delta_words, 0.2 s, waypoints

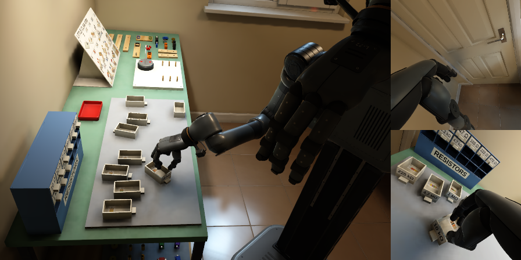R -27 745 758, -10 100 1, -99 -10 10, 20, tips 17 28 123, 25 65 125, 6 65 124, -13 40 67. L 160 232 303, 0 100 0, 75 0 66, 96, tips 17 13 122, 29 -106 123, 6 -107 125, -18 -107 121. Camera 812, 6 61 79, 99 -11 0

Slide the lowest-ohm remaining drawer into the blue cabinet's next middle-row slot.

R right 2 down 1 near 5 cw 9 open 1t500500500i500500500m500500500r500500500 L right 0
